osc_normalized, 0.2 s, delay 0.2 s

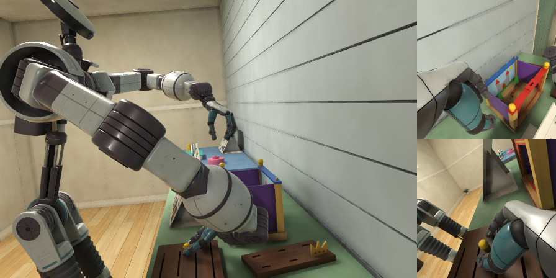R 424 -216 803, -85 7 -52, 12 99 -6, 25, tips 22 28 153, 22 92 153, 9 54 92. L 584 215 1102, -13 -26 -96, -89 45 0, 38, tips 21 -29 153, 30 -87 154, 6 -87 155. Base. Camera 474 -1224 1252, 4 99 -11, 100 -5 -9

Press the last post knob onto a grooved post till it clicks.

[0.002, -0.002, 0.020, 0.000, 0.000, 0.000, 0.57, 0.000, 0.000, 0.000, 0.006, -0.008, 0.002, 0.000, 0.000, 0.000, 0.000, 0.000, 0.000, 0.000, 0.000, 0.000, 0.36, 0.000, 0.000, 0.000, 0.000, 0.000, 0.000, 0.000, 0.000, 0.000, 0.000, 0.000, 0.000]
